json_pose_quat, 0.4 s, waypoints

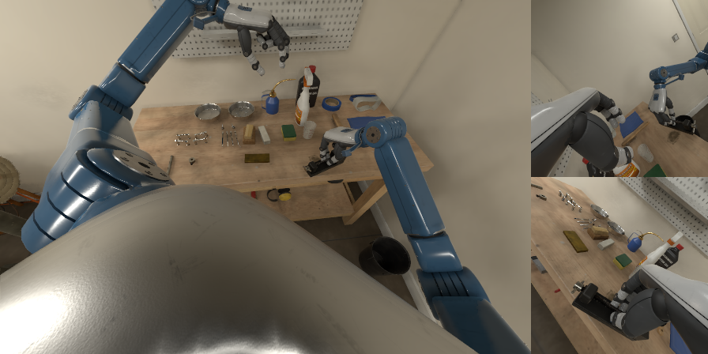R 686 163 955, 1 1 -100, 44 90 1, 4, tips 21 53 176, 33 77 178, 9 79 177, -15 61 79, -31 60 72. L 666 466 1257, 23 -34 -91, -53 75 -41, 54, tips 21 -28 177, 34 -104 178, 9 -104 178, -14 -57 94, -30 -55 84. Camera 117 51 1558, 45 36 -82, 62 -78 0
{"right": {"position": [0.686, 0.163, 0.955], "rotation": [0.002, 0.223, 0.975, 0.004], "gripper": 0.004, "thumb": [0.021, 0.053, 0.176], "index": [0.033, 0.077, 0.178], "middle": [0.009, 0.079, 0.177], "ring": [-0.015, 0.061, 0.079], "little": [-0.031, 0.060, 0.072]}, "left": {"position": [0.666, 0.466, 1.257], "rotation": [0.061, -0.295, 0.932, -0.200], "gripper": 0.054, "thumb": [0.021, -0.028, 0.177], "index": [0.034, -0.104, 0.178], "middle": [0.009, -0.104, 0.178], "ring": [-0.014, -0.057, 0.094], "little": [-0.030, -0.055, 0.084]}}

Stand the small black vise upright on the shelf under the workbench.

{"right": {"position": [0.629, 0.091, 0.955], "rotation": [0.000, 0.361, 0.933, -0.001], "gripper": 0.000, "thumb": [0.024, 0.076, 0.167], "index": [0.030, 0.064, 0.172], "middle": [0.008, 0.068, 0.172], "ring": [-0.014, 0.061, 0.079], "little": [-0.031, 0.059, 0.072]}, "left": {"rotation": [0.060, -0.296, 0.934, -0.192], "gripper": 0.055, "thumb": [0.021, -0.029, 0.177], "ring": [-0.014, -0.057, 0.093], "little": [-0.031, -0.056, 0.084]}}
